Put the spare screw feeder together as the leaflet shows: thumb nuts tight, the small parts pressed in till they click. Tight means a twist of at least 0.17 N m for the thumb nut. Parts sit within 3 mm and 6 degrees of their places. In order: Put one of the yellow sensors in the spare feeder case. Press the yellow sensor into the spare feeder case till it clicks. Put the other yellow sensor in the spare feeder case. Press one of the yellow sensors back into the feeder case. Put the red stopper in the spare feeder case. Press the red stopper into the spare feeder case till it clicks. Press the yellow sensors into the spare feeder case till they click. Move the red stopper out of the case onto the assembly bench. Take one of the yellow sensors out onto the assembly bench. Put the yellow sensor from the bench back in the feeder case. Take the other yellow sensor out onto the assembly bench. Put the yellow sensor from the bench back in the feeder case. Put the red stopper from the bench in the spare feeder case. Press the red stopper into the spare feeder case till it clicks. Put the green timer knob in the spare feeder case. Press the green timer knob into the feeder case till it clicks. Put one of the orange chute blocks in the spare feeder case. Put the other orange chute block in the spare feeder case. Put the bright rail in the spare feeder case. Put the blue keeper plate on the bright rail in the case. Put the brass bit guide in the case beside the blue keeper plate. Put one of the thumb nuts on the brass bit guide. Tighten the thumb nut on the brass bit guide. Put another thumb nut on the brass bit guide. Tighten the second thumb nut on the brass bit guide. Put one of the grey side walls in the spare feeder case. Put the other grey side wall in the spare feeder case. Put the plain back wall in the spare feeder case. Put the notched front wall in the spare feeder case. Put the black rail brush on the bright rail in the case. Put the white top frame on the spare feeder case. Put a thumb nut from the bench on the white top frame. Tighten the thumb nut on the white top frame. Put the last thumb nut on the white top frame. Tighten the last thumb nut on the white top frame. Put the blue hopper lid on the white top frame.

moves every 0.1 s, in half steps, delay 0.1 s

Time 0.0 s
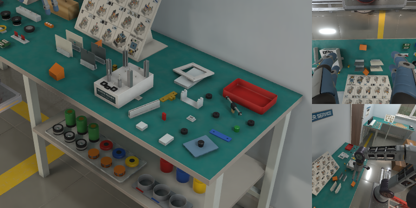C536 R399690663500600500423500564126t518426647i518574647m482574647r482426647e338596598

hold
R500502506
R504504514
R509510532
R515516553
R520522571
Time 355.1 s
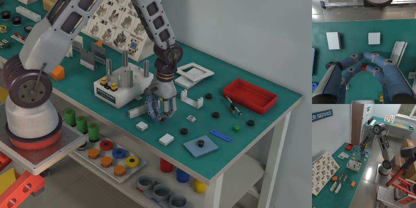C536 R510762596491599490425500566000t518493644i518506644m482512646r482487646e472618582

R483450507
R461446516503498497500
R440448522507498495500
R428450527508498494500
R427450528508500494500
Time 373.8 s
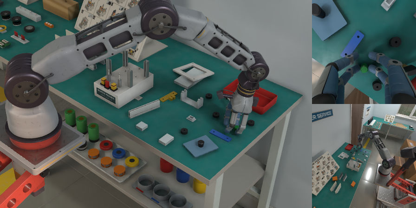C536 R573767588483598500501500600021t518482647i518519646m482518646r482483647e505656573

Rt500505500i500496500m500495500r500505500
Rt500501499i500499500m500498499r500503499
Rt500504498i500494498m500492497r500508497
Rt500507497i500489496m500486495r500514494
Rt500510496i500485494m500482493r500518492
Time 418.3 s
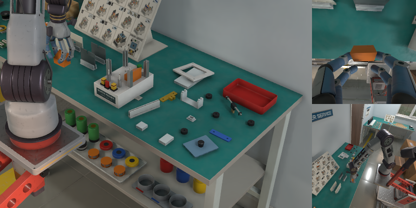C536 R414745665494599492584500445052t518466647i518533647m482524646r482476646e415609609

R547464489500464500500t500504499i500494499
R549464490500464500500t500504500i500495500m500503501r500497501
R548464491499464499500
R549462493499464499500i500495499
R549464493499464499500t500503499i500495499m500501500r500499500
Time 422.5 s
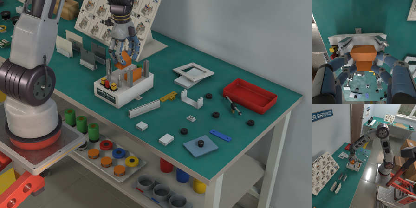C536 R477739651507599493566501575053t518465647i518534646m482526646r482474646e439609600

R499530501
R497522500
R497512500
hold
R500502500
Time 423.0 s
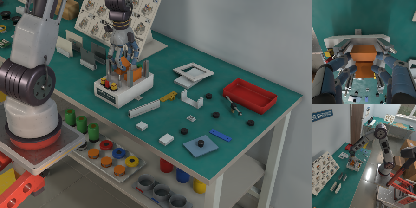C536 R477745651508599493565500576053t518465647i518534646m482526646r482474646e440611603

hold
hold
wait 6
R501502501
R501504501
R500506500
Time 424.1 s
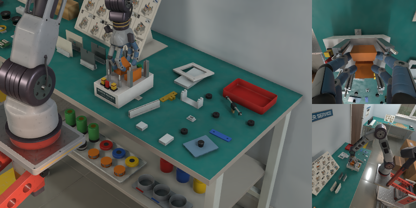C536 R477745651508599493565500576053t518465647i518534646m482526646r482474646e440611603

R500506500
R500506500
R500504500
hold
hold
hold
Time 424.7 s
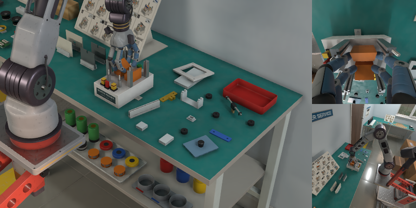C536 R477746651508599493565500576053t518465647i518534646m482526646r482474646e441611604

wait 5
R500502500
R500504500
R500506500
R500504500
hold
hold
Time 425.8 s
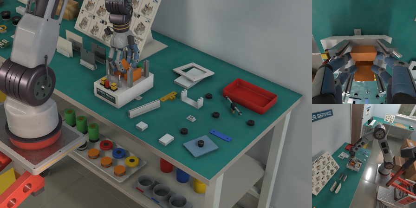C536 R477747651508599493565500576053t518465647i518534646m482526646r482474646e441612604

R500502500t500503500i500496500
Rt500501500i500499500
Rt500499500i500501500
Rm500501500r500499500
Rt500499500i500501500m500502500r500498500
Rt500499500i500501500
Rt500497500i500503500m500504500r500496500
Rt500494500i500506500m500509500r500491500
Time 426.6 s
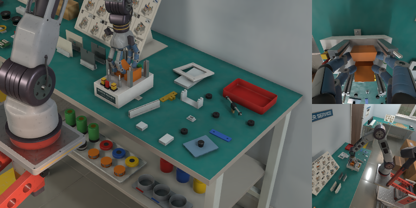C536 R477748651508599493565500576056t518464647i518536647m482527646r482472646e441612605

Rm500512501r500488501
Rt500498500i500503500
Rt500501500i500500499r500495500
Ri500499500m500502500
hold
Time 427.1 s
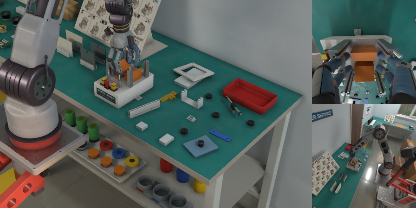C536 R477748651508599493565500576064t518460647i518540647m482540647r482460647e441612605

Rr500499500
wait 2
R500494500
R501486499
R501472499
R503462497
R503450497
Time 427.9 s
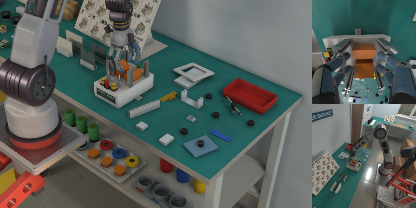C536 R477743651508599493565500576064t518460647i518540647m482540647r482460647e439610602

R504444498
R503444500
R501452499
R500468497
R501480499
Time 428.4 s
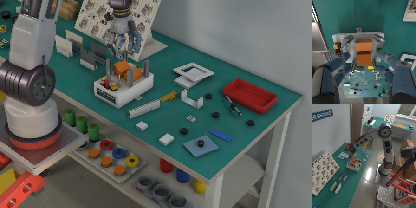C536 R478731651508599493565500576064t518460647i518540647m482540647r482460647e436605595

R503492500
hold
R500500500
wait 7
R504494498t500502500i500498500m500498500r500502500
R508486494500498500500t500506499i500491499m500491499r500509499
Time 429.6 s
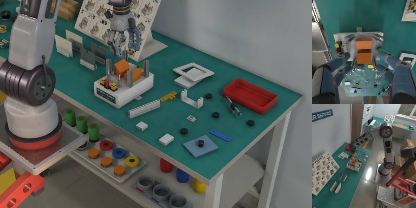C536 R478729650508599493565500576064t518460647i518540647m482540647r482460647e435605594

R515478486t500503500i500497500m500497500r500503500
R521476479500494503500t500504500i500496500m500496500r500504500
R527482473503484508500t500506499i500492499m500492499r500508499
R528492469504474514500t500501500i500499500m500498500r500501500
R526500464505468515500t500501500i500499500m500499500r500501500
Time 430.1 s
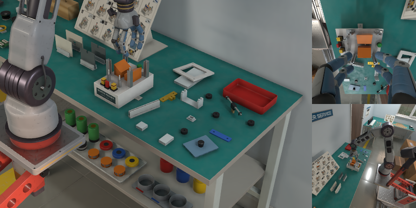C536 R482725646505600495559501581048t518467646i518531646m482531646r482469646e436603589

R525504463505468518500t500501501i500500501m500501501r500500501
R525506460505468518500t500503500i500495500m500495500r500505500
R526510462505468518500t500508498i500488498m500487497r500512498
R526508462505468515500t500502500i500499500m500499500r500501500
R525508463504468517500t500506499i500494499m500494499r500506499
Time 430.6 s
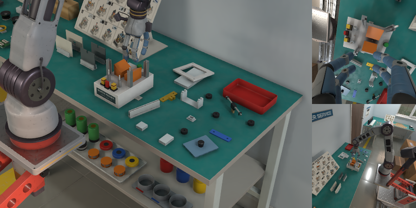C536 R488726636490600499535504594037t518472646i518525646m482524645r482475646e443604585

R523506465505466518500t500499501i500503501m500504501r500497501
R523506465505466518500t500500501i500501501m500501501r500499501
R525506463507468517500t500500501
R525508466504468517500i500499500m500499500r500501500
R522510466504468517500t500503499i500496499m500496499r500504499
